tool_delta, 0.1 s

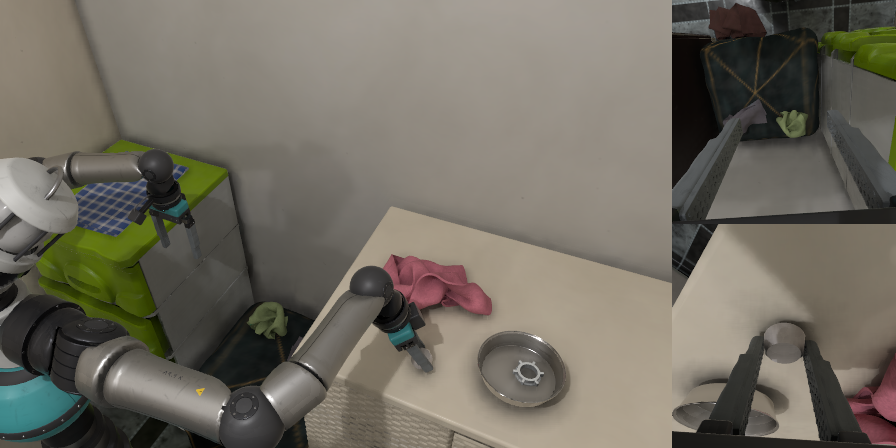R 126 855 610, 42 91 8, -19 0 98, 36. L -391 862 928, 0 100 0, -89 0 45, 80. Camera 878, -3 65 76, 100 4 0

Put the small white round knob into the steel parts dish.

R478495473500500500464 L500500500
